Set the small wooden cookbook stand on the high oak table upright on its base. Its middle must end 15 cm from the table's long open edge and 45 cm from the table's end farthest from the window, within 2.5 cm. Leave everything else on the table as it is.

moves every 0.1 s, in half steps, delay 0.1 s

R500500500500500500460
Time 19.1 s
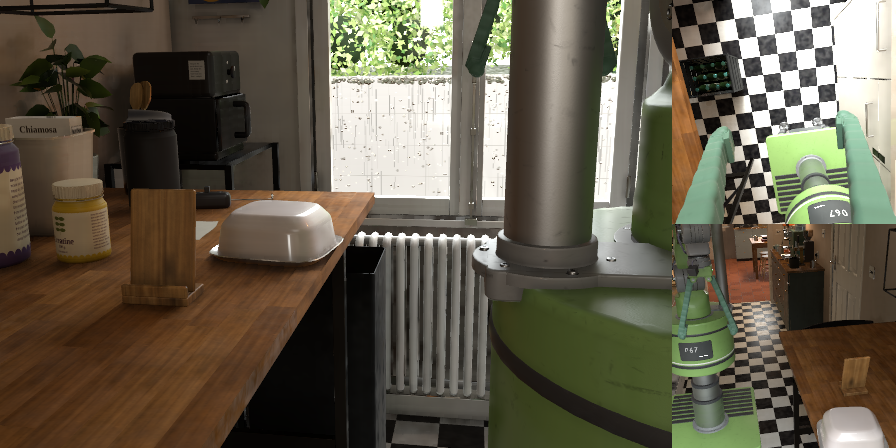C513 R568511497500600500598500483140e570393407

R487502502501496501460
R468506505501488504460
R442512508503480506500
R424516513504474507460
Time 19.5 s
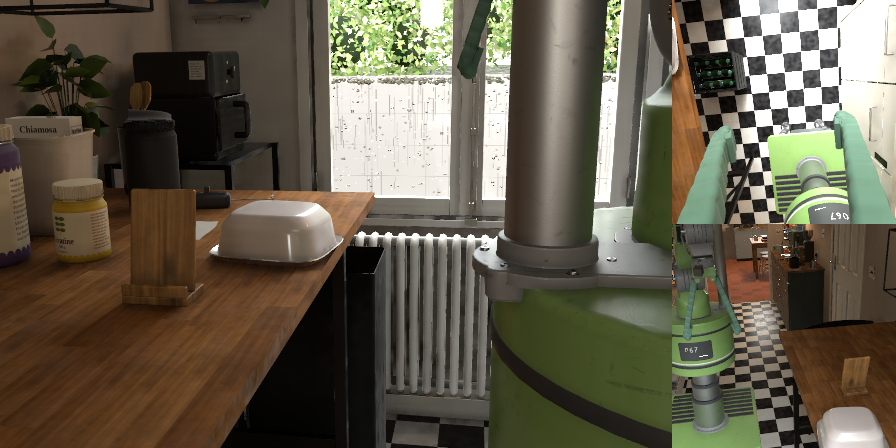C513 R563512498498600501599502489131e569394408

R410518513506470508460
R400520515506466511460
R396522516506464511460
R394522518506464511460
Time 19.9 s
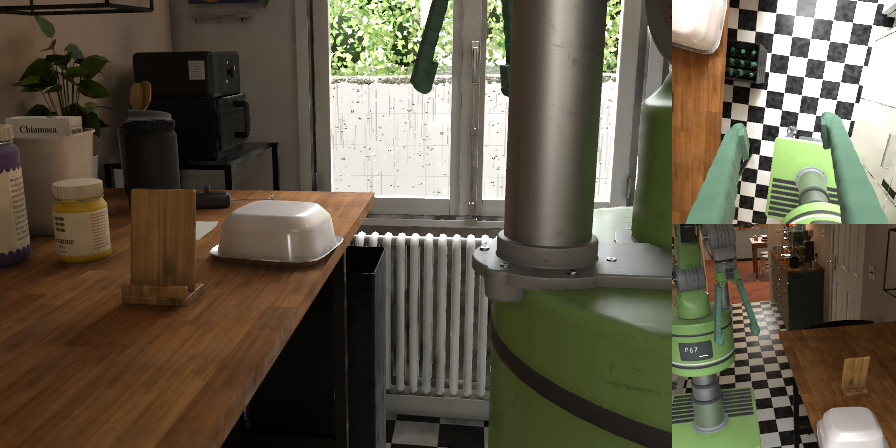C513 R542516501492600503599508514096e564395411

R396522516507464513500
R396520516506466514500
R396520516506466514500
R394522518507464513500
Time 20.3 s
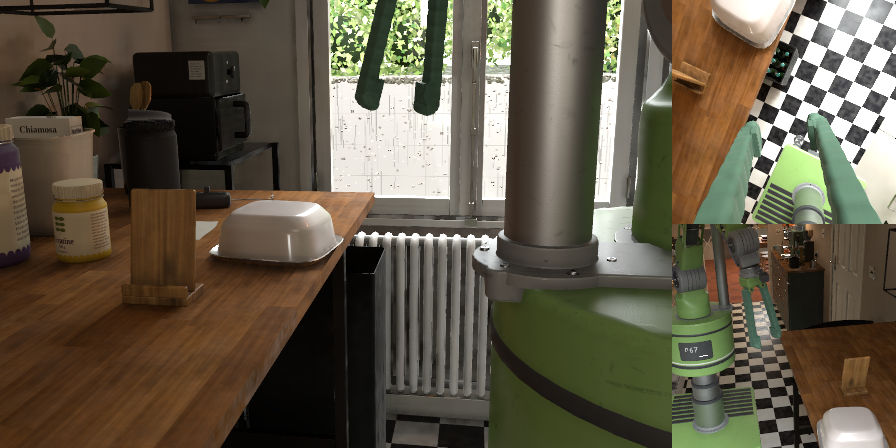C513 R518521505483599504591514540061e557399417

R394522515507464513500
R394522515506464514500
R396522516506464514500
R396524516507464513500
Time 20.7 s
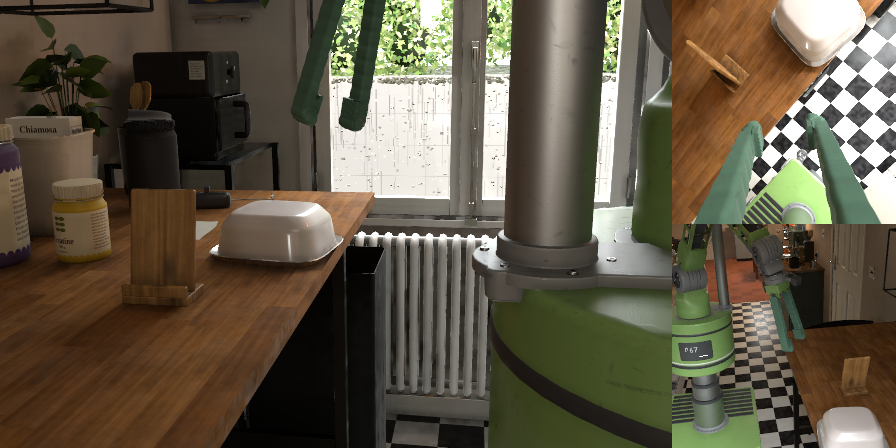C513 R492527509474596501572519567061e547407426

R396524513507464513500
R397524515507464513500
R397524518507464513500
R394526515506466514500
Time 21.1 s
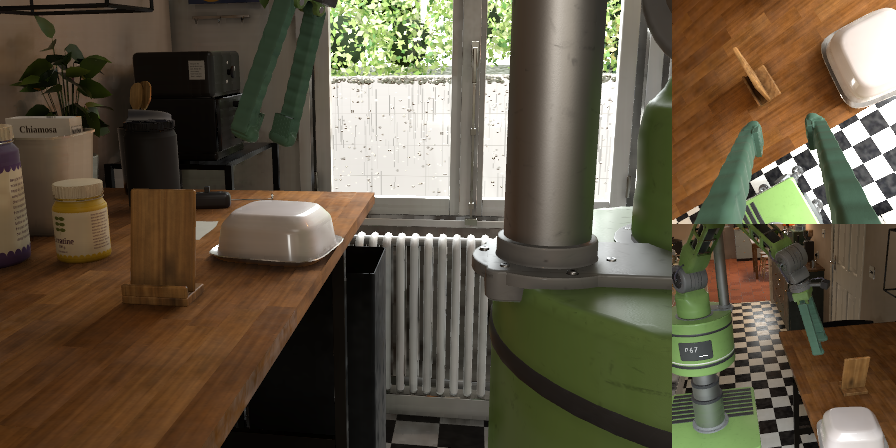C513 R469532512467594497549520585061e537417435

R396526513506466514500
R398528513507464513500
R405528512507468513500
R418526510506472511500
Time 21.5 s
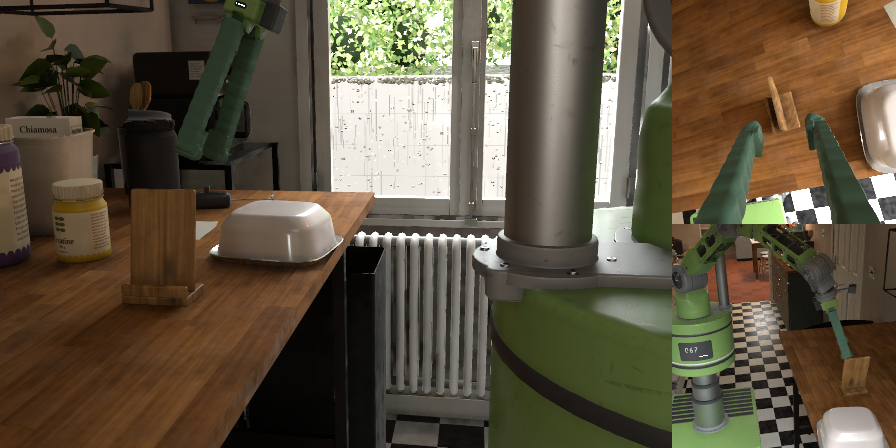C513 R449538514462592492526519595061e528428441

R438520507504478510500
R459516505503486508500
R477508503503492506500
R490502502
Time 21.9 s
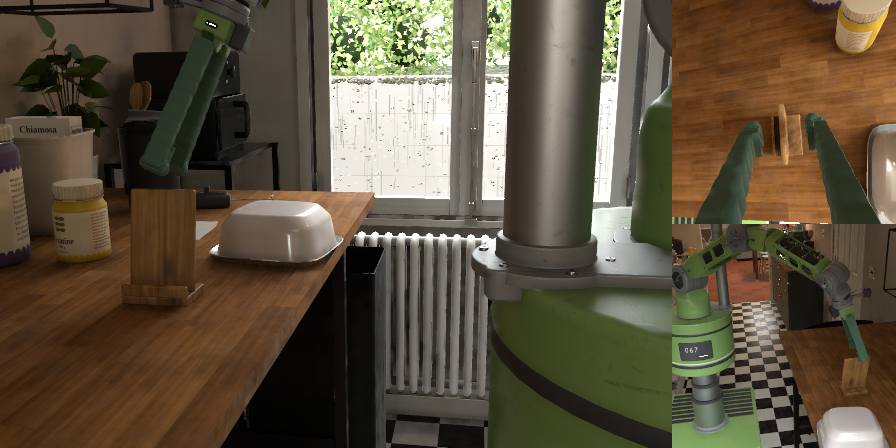C513 R436542515459590488510518598061e521441446

hold
hold
R500502500
R498516493500504503500
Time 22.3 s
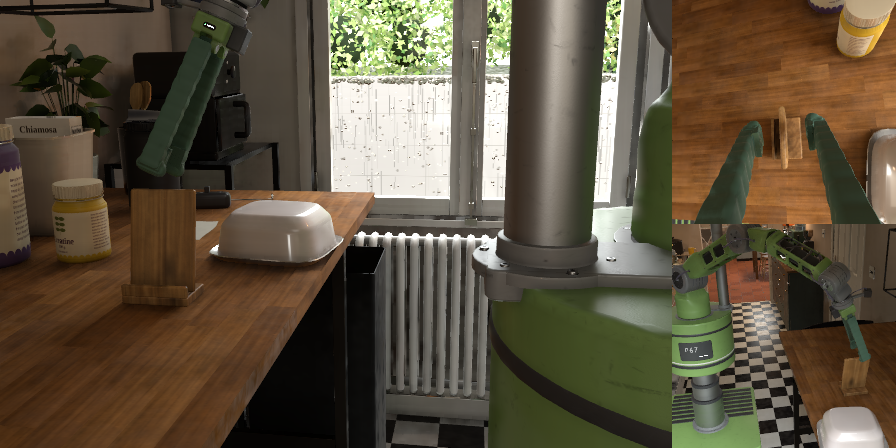C513 R436542515459590488510517598061e520442447

R497532489500508503500
R497544486500510500500
R494550486500510500460
R497548489501508501460
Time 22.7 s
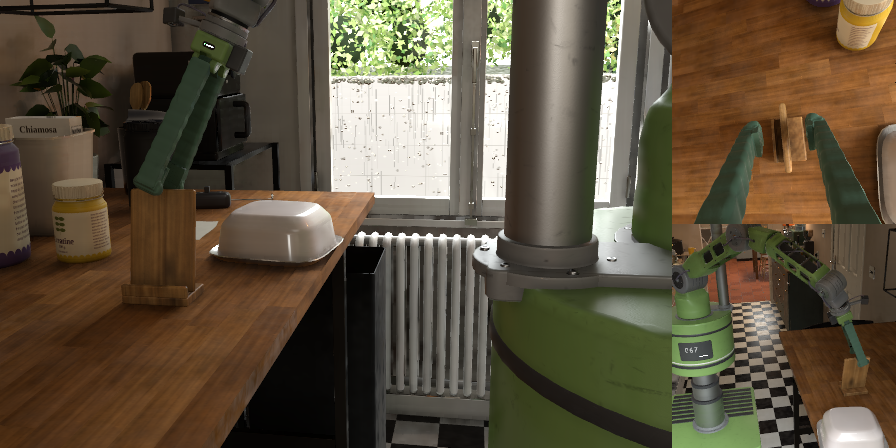C513 R435552512457590491516518597061e520440445

R500542492500504500460
R500530494500502500500
R499520496
R500510497500500500460
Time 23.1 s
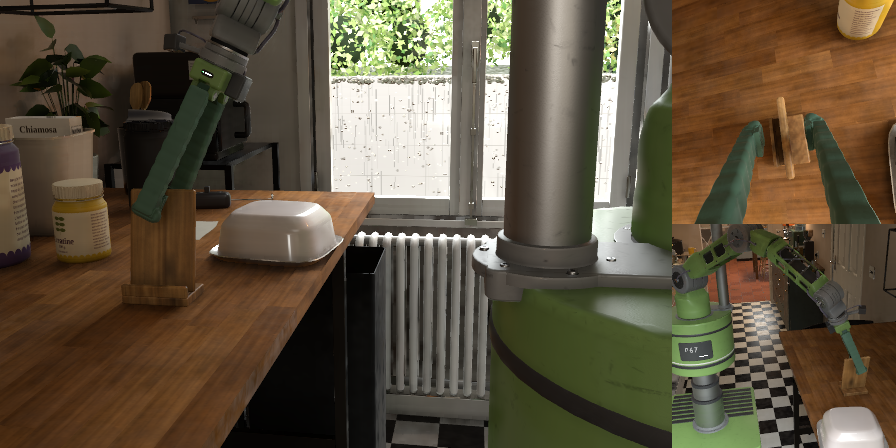C513 R434558511456590492518518597054e519441445

R500502500500500500460
R500500503500500500460
R500500500500500500467
hold
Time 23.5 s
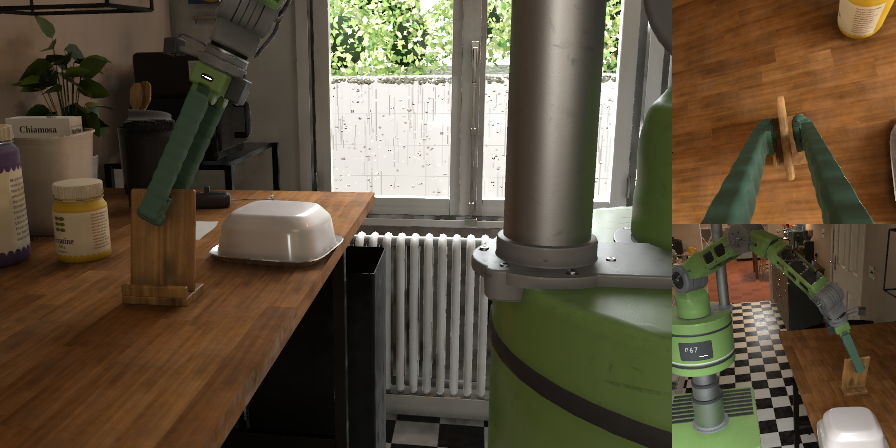C513 R434559510456589492518518597015e519442446

R500500500
hold
hold
R500478497
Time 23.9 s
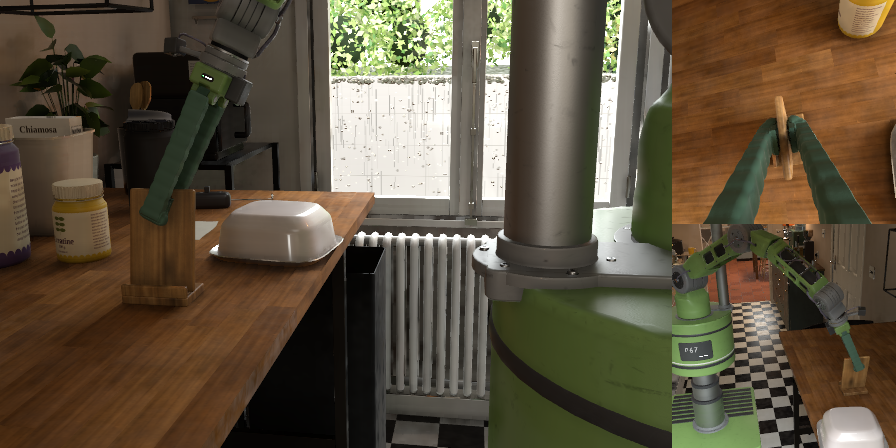C513 R434559510456589492518518597009e519442446

R501456493
R502448480
R502456469
R501474479
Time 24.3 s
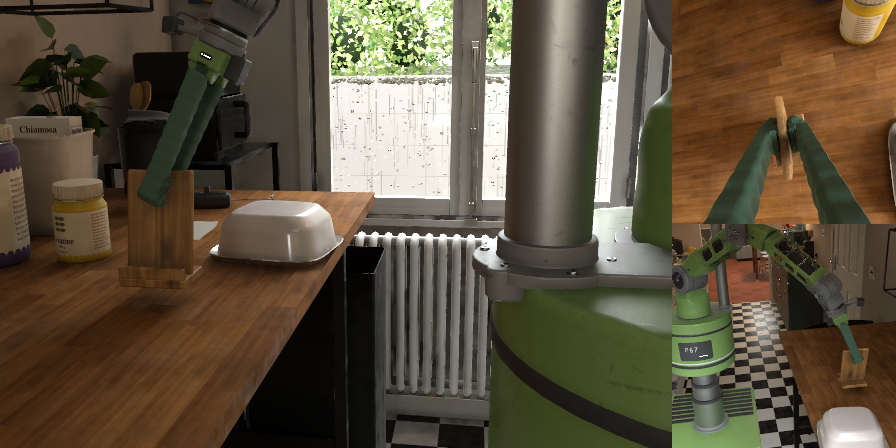C513 R435550506456589492518517597009e521434441

hold
hold
hold
R502496477
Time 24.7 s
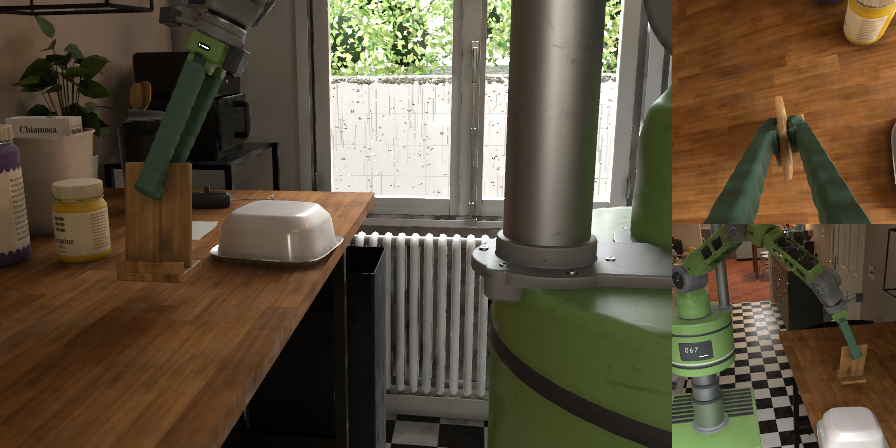C513 R435549506456590492518518597008e521433441

R505494452
R506492431
R507490415
R510492409
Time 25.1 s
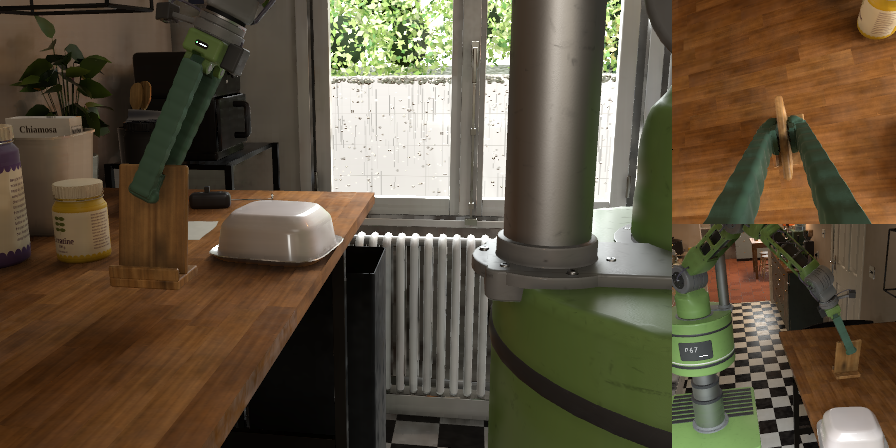C513 R436548494455589493518517597008e522426435

R508494408
R508496408
R510500409
R510504409
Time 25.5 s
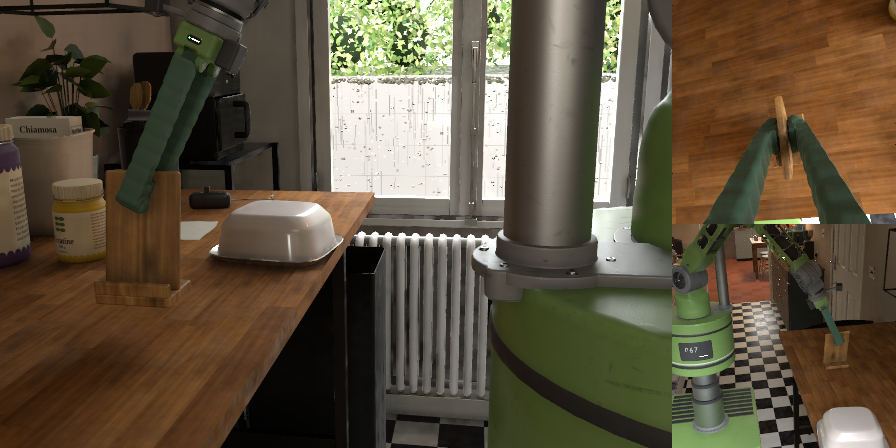C513 R438547471456589493519517597008e525412421

R508510414
R506526431
R505538452
R502542477
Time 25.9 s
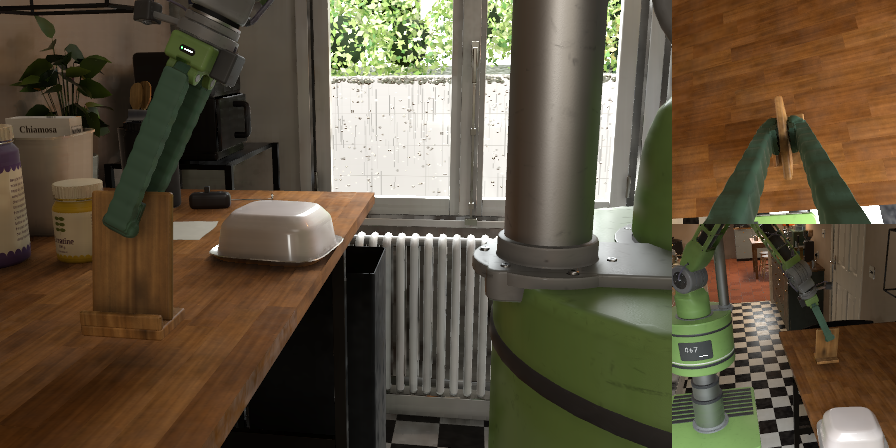C513 R439552455456589493518517597008e524409415

R501536493
R501526499
R500514500
R500508500
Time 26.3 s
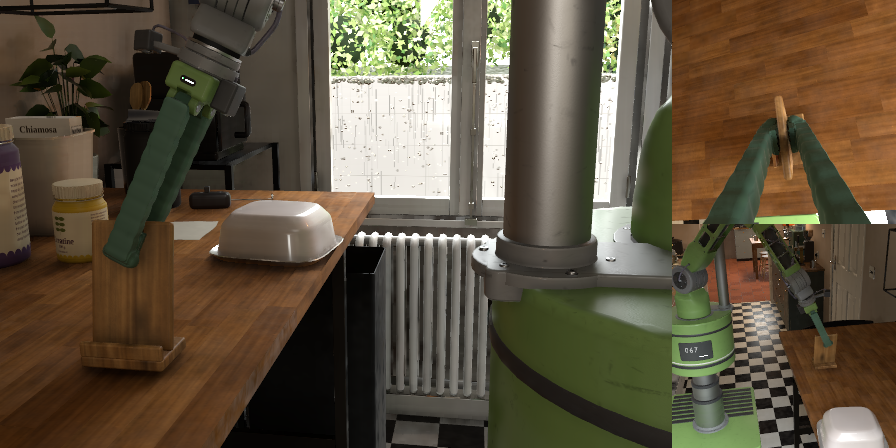C513 R439559454456589492518518597008e521412417

R500504500
hold
hold
R500502500500500500515
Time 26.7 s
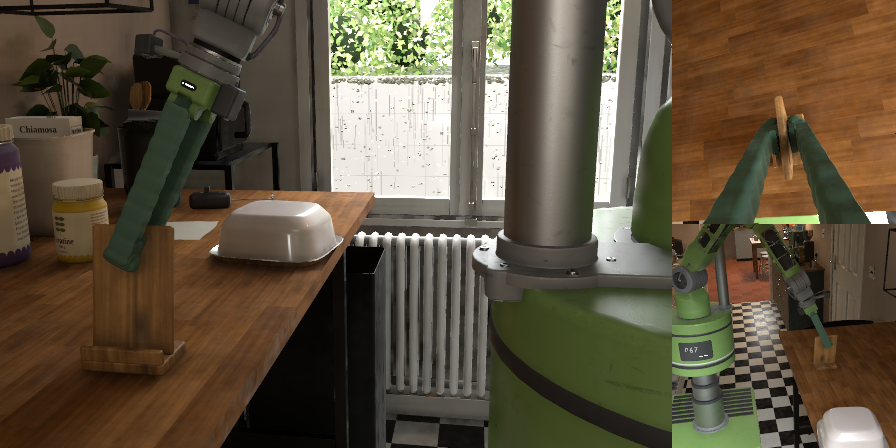C513 R439559454456589492518518597008e521412417

R500502500500500500511
hold
hold
hold
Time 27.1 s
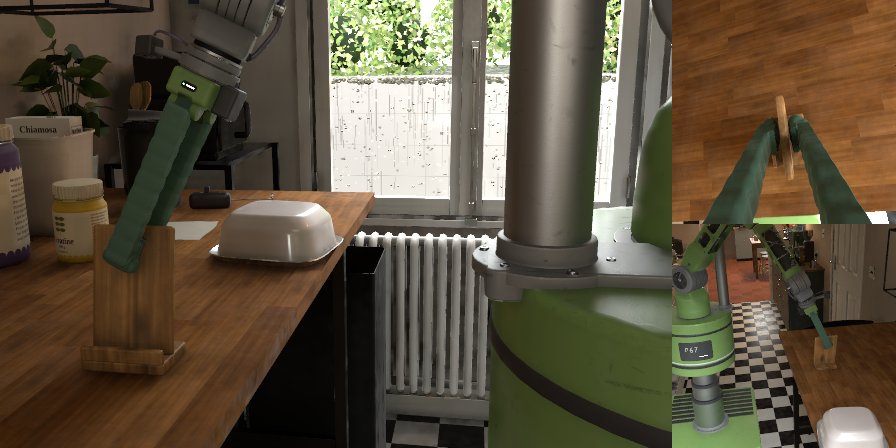C513 R439559454456589492518518597017e521412417

hold
R501490501501500499540
R501474504
R502454507
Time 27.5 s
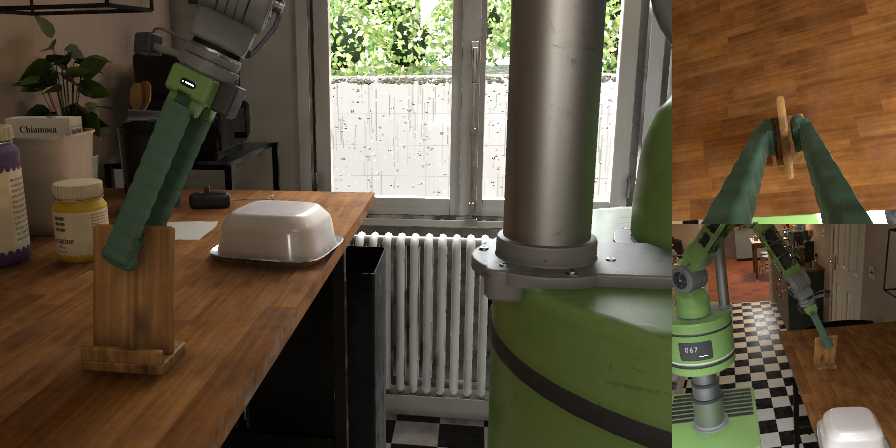C513 R439558455456590492518517597020e521412417

R503434511
R502414516
R503402517
R503408517
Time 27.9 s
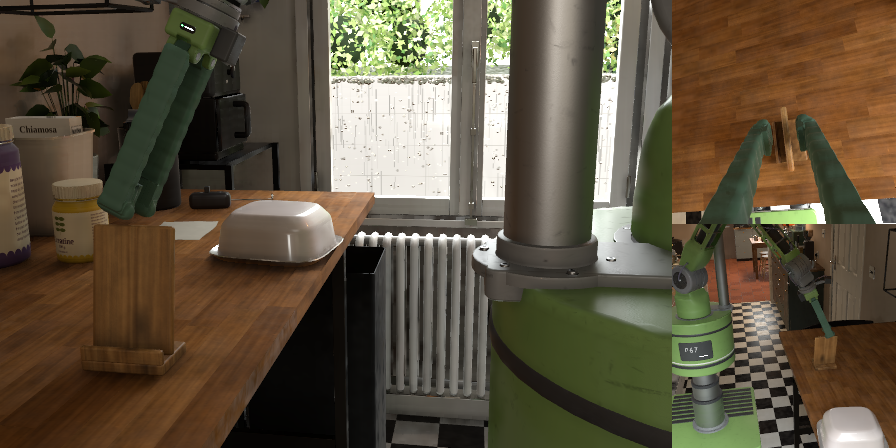C513 R440538458456590493518517597043e529404410

R503426514
R500454508
R500482503
R500498500
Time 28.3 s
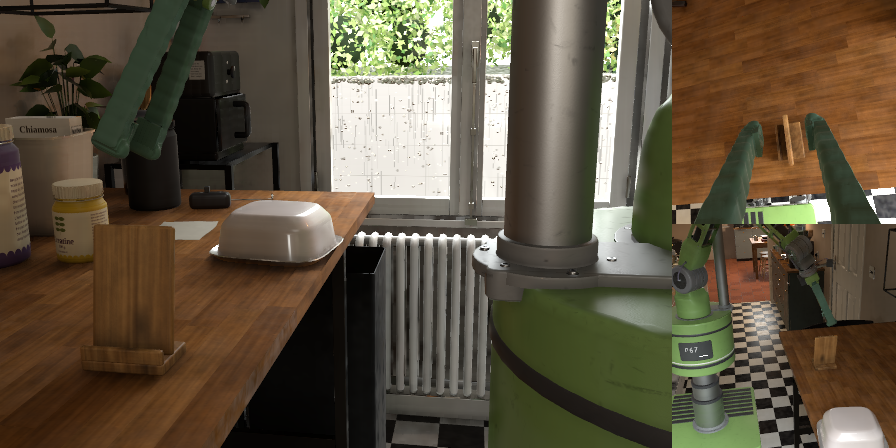C513 R440527460457590492518517597060e533401408

hold
hold
hold
hold
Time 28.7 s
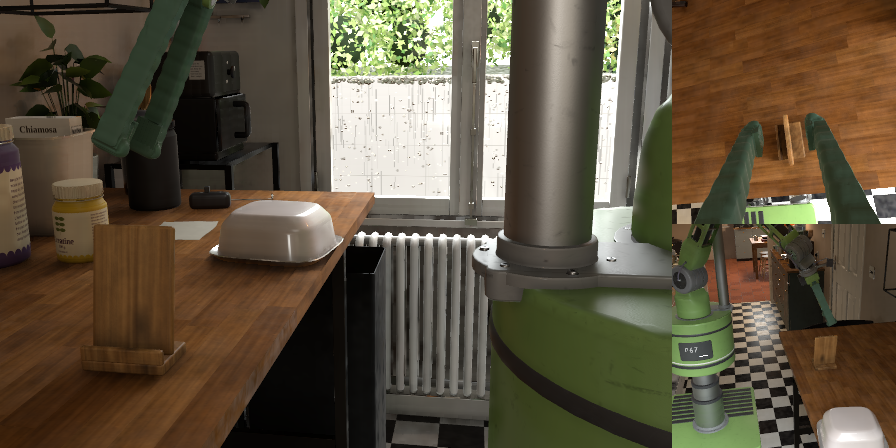C513 R440527460457590492518517597060e533401408

hold
hold
hold
hold
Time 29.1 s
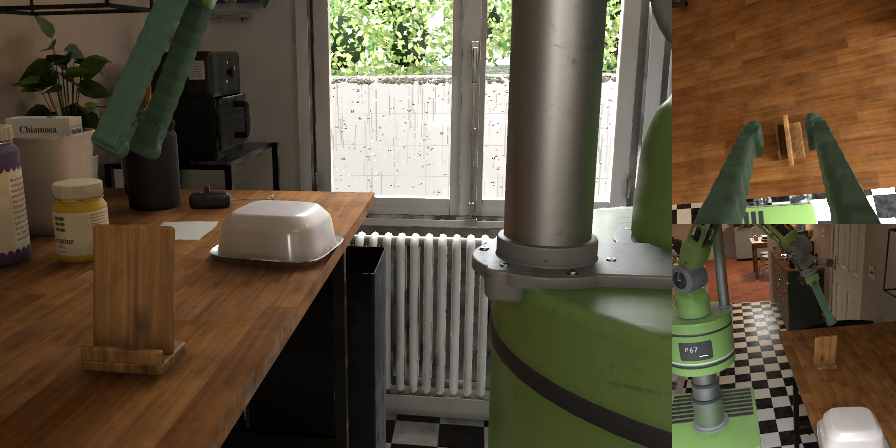C513 R440527460457590492518517597060e533401408

hold
hold
hold
hold
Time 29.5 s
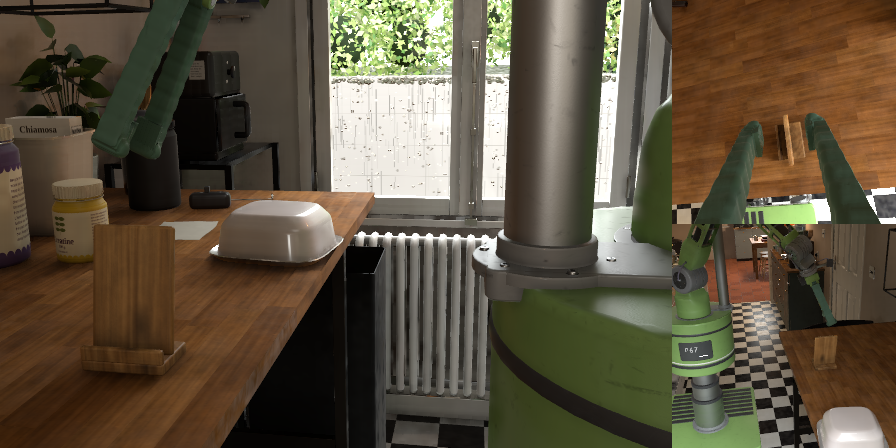C513 R440527460457590492518517597060e533401408

hold
hold
hold
hold
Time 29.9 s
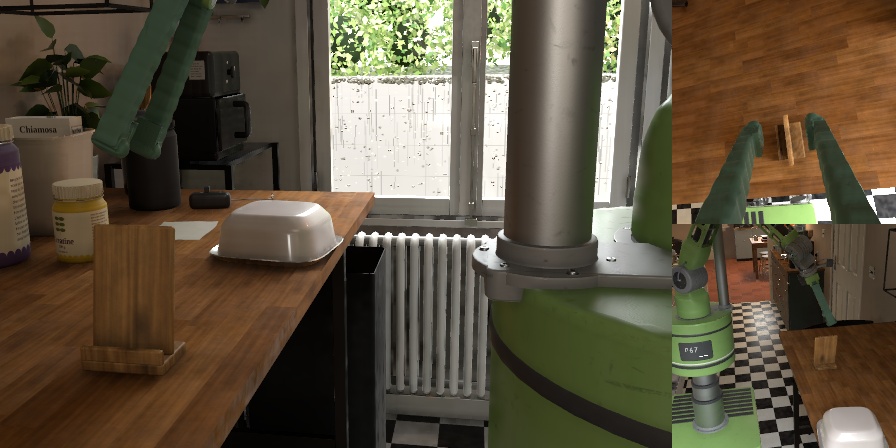C513 R440527460457590492518517597060e533401408

done
